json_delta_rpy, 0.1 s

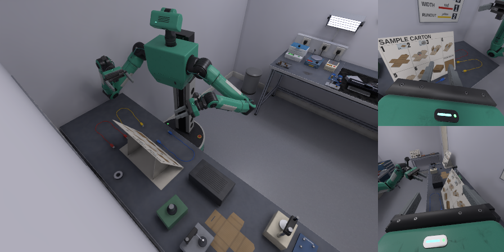R 490 -62 1254, 33 92 -22, 94 -34 2, 110. L 464 277 1148, 61 -72 -34, -77 -64 -2, 37. Base. Camera 1079 669 1879, -59 -30 -75, -46 89 1

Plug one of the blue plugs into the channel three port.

{"left": {"position": {"x": 5.2, "y": -6.3, "z": -15.0}, "rotation": {"roll": 1.8, "pitch": 1.2, "yaw": -3.2}}}
